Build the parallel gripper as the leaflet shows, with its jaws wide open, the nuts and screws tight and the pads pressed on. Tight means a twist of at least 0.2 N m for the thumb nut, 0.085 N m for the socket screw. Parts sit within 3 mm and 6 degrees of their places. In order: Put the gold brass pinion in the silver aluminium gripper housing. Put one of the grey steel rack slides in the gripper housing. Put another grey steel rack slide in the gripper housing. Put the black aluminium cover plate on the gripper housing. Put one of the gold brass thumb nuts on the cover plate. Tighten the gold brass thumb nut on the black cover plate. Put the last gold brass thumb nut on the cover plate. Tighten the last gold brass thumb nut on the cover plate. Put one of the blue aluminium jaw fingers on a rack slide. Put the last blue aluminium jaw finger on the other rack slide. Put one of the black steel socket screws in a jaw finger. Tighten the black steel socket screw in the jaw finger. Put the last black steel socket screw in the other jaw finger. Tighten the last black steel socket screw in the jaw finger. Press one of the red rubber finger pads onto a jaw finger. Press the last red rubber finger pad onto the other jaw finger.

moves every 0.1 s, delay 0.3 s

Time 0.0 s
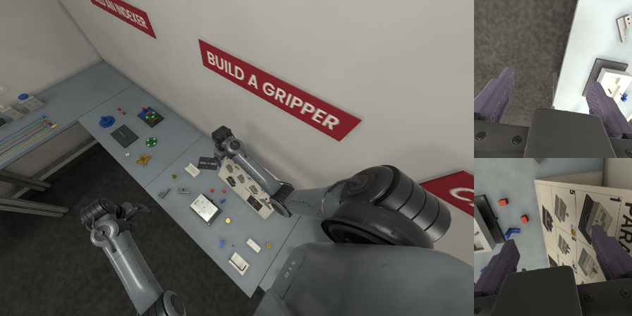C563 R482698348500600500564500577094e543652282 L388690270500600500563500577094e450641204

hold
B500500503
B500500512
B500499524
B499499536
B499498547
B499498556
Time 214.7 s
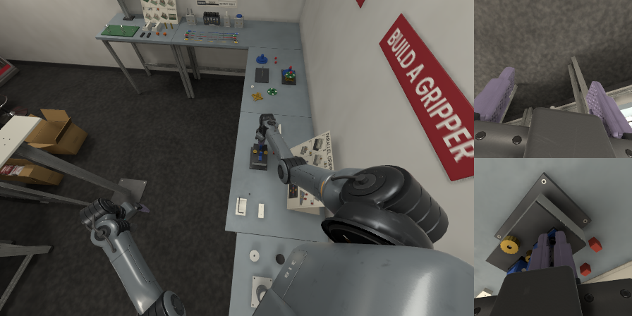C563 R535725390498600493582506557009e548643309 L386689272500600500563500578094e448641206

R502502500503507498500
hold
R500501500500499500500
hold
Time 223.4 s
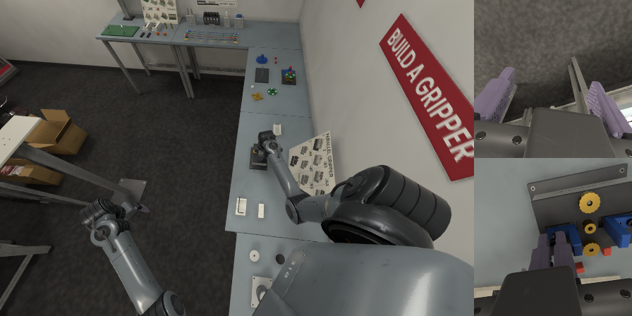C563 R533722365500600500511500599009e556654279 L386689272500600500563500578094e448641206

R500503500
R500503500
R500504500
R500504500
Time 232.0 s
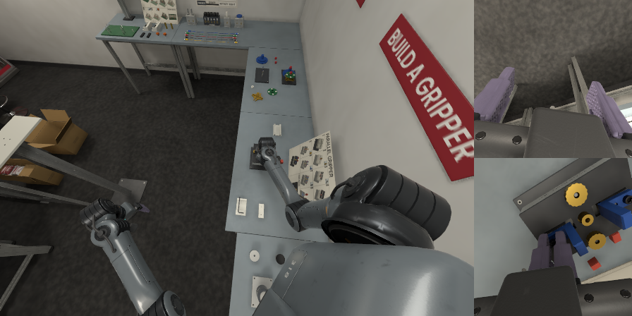C563 R533725365500599513568490572008e551655273 L386689272500600500563500578094e448641206

R501500500500556507500
R501500501500556507500
R501500501501555507500
R501500500501555507500
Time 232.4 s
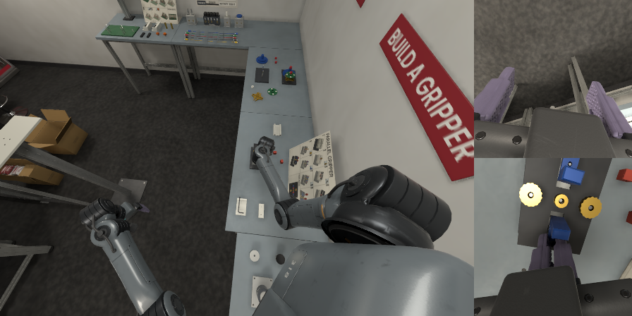C563 R533725365501599513600498507008e539652275 L386689272500600500563500578094e448640206

R501500500501555507500
R501500500501555508500
R501500500501555508500
R501500500501555507500
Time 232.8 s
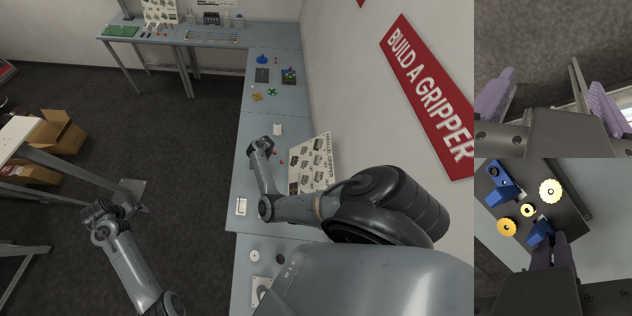C563 R533725365502599513570508429008e524647280 L386689272500600500563500578094e448641206

R501500501501556507500
R501500501501556507500
R501500501501555507500
R501499500501554507500
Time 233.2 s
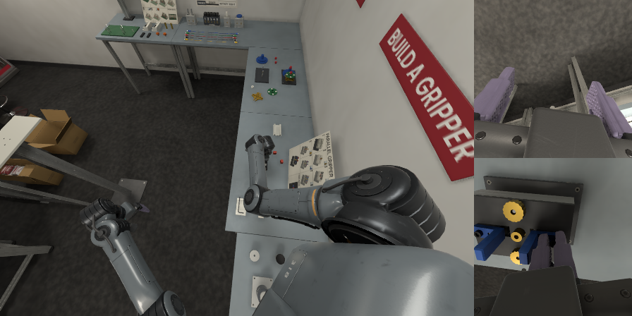C563 R533725365501599512492513401008e513639285 L386689272500600500563500578094e448641206

R501499500501546505500
R501499500501535504510
R501499500501520502507
hold
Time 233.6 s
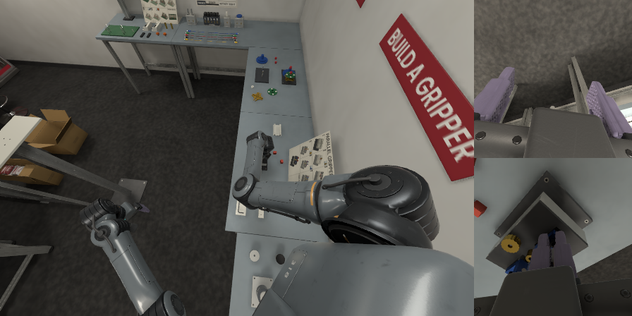C563 R533726365501599513421508440008e505631291 L386689272500600500563500578094e448641206

hold
R500499500500497500500
R499497499499486499500
R499494497499472496500
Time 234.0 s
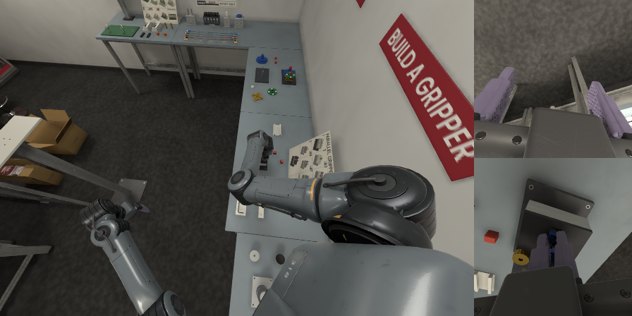C563 R534725365502599513408507461015e503630292 L386689272500600500563500578094e448641206

R499496497500458494500
R499499498499448493500
R501500500499445493500
R501500501499444493500
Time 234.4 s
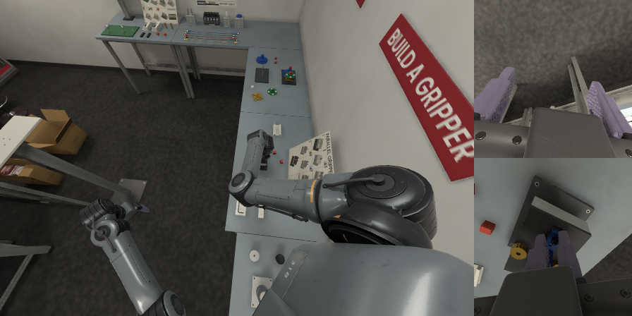C563 R533723365502599513424510436015e506633288 L386689272500600500563500578094e448641206

R500501500499444493500
R499501500499444493500e526519487
R500500500499445493500
R500500499499445493500
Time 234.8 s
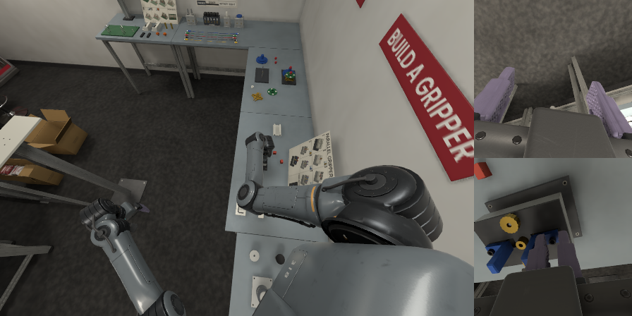C563 R533723364502599513499513401015e514641283 L386689272500600500563500578094e448641206

R500500500499445493500
R500501500499445494500
R501500500499444494500
R500500500500444493500
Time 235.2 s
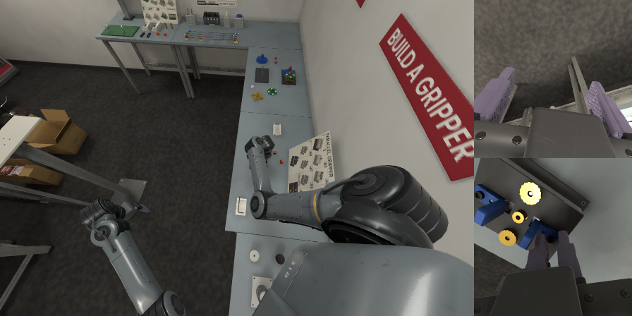C563 R533723364502599513582506443015e527648278 L386689272500600500563500578094e448641206

R500500501500445493500
R500500500499445493500
R500500501499445493500
R500500500499445494500
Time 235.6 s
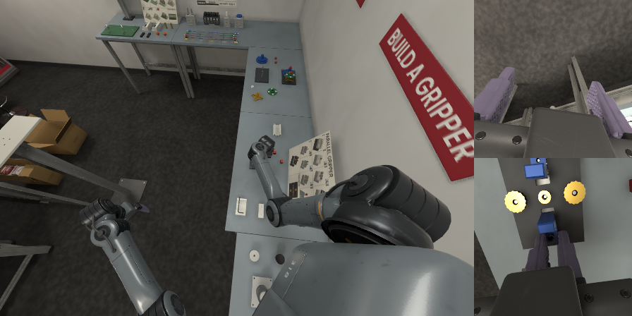C563 R533724364502599513599496514015e542653274 L386689272500600500563500578094e448641206

R500499500499445494500
R501499501500445494500
R500500501500445494500
R500500501499445493500
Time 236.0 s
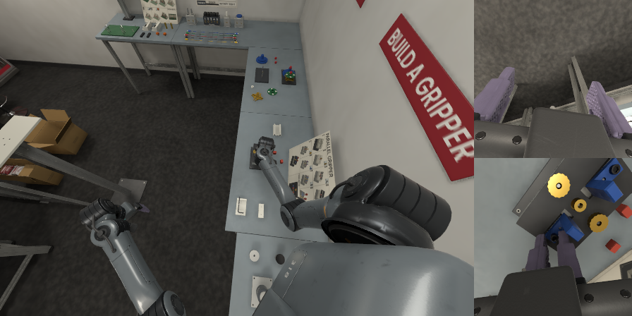C563 R533724364502599512554489584015e554655272 L386689272500600500563500578094e448641206

R500500501499445493500
R500500502499446494500
R500503502499454495500e507499505
R500505502500465496484
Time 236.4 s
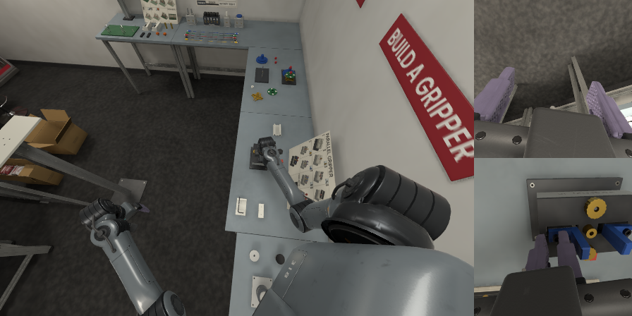C563 R533724364502599513471489595015e562655273 L386689272500600500563500578094e448641206

R499504501500481498500
R501501501500494500500
R500500501
hold
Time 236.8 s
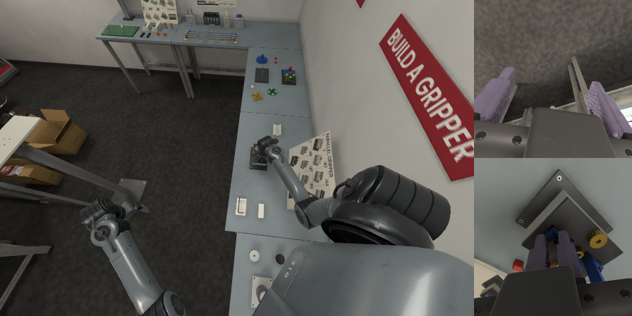C563 R533725365502599513420494560015e565654276 L386689272500600500563500578094e448641206

hold
hold
hold
R501501499500514501500
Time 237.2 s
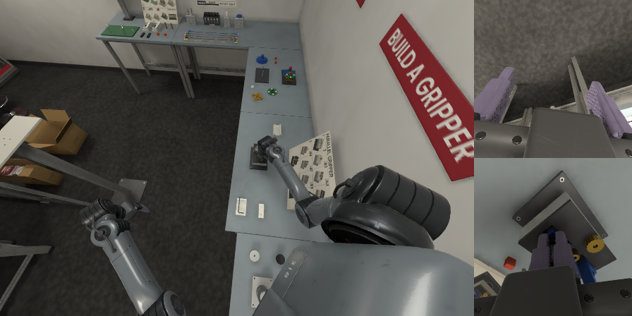C563 R533725365501599513419493558008e565654276 L386689272500600500563500578094e448641206

R501501499500530503500
R501501499500543505500
R501501499501551507500
R501501499501555507500
R500501500501556507500
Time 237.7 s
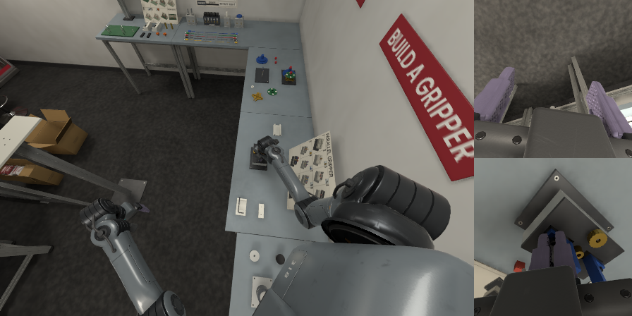C563 R533725365502599513441491580008e562655274 L386689272500600500563500578094e448641206

R500501500501556507500e478499499
R501500500501556507500
R501500500501555507500
R501500500501555507500
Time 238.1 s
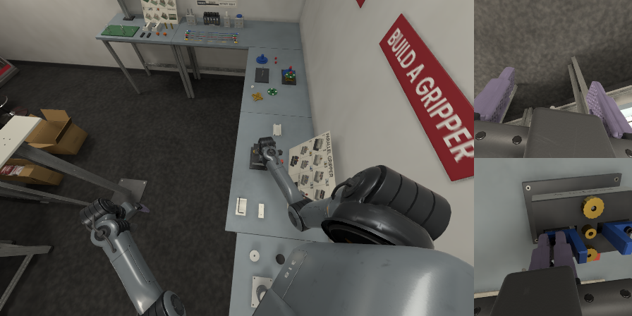C563 R533725365501599512521488597008e554655273 L386689272500600500563500578094e448641206

R501500501501556506500
R501500501501555506500e468493508
R501500501501555507500
R501500501501556507500
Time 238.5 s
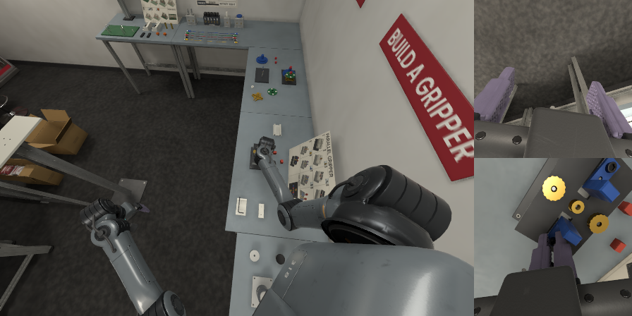C563 R533725365501599513588493547008e544653274 L386689272500600500563500578094e448641206

R502501501501555507500
R502501500501555507500
R502501500501555507500
R502501500501555507500
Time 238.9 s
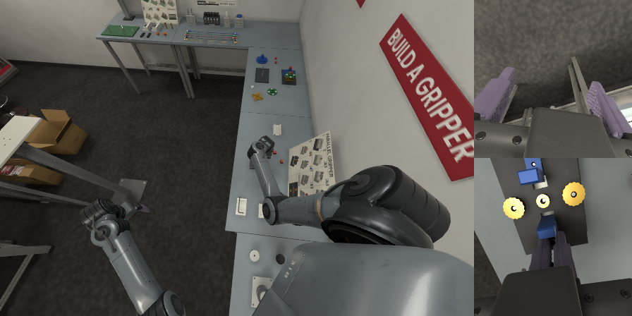C563 R533725365501599513593503464008e528649278 L386689272500600500563500578094e448641206

R503501500501556507500
R503501500501556507500
R503501500501555507500
R503501500501555506500
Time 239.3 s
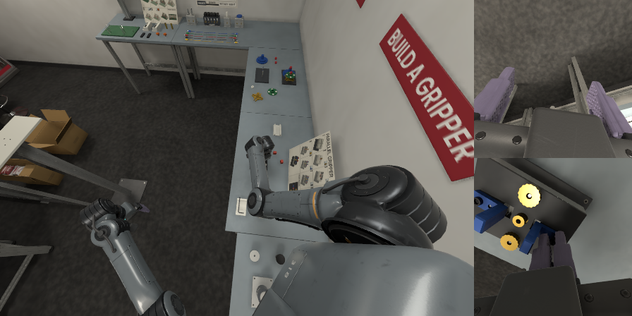C563 R533725365501599513523512404008e515641283 L386689272500600500563500578094e448641206

R503501500501555506500
R503501499501554506500
R503501499501546506500
R503501499501535504510
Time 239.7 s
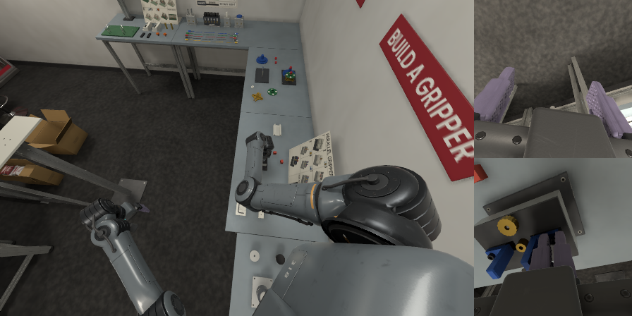C563 R533725365501599512442511419008e506633289 L386689272500600500563500578094e448641206

R502501499500520502507
R502501500500507500500
hold
hold
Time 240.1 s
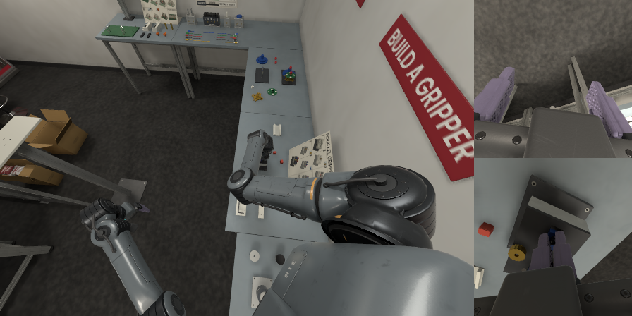C563 R533725365501599513409506459008e502628293 L386689272500600500563500578094e448641206

hold
R501499502501497500500
R500496500500485498500
R500495497500471496500
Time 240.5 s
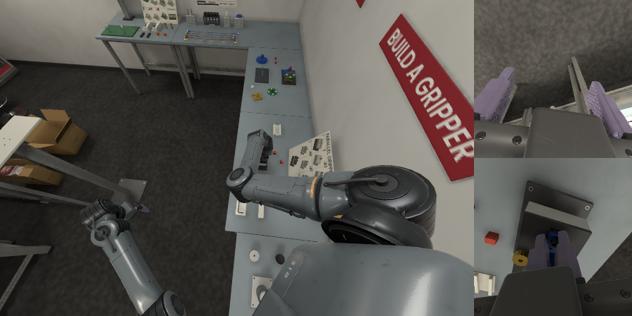C563 R533726365502599512408506462015e502628293 L386689272500600500563500578094e448641206

R500496498500458495500
R500499499499449493500
R500500500499445493500
R500501500499444493500
